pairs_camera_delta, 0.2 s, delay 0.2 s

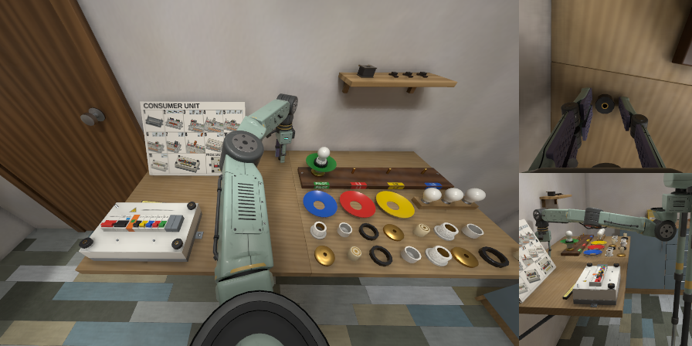R 104 -80 826, 0 75 67, 16 66 -74, 37. Base. Head 0 42. Camera 516, 0 -74 -67

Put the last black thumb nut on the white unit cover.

position x=+0 y=+0 z=+0 grip=-37 | base forward=+0 left=+0 turn_left=+0.0
